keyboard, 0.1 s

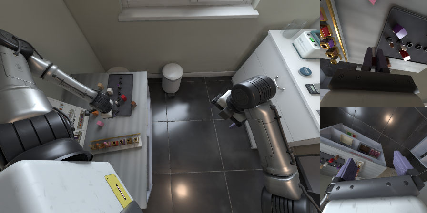R 241 475 172, 0 100 0, 65 0 -76, 94. L -286 739 270, 0 100 0, -11 0 99, 12. Base. Camera 857, 0 92 40, 100 0 0

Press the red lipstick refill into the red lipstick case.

L> d3 s19 x4
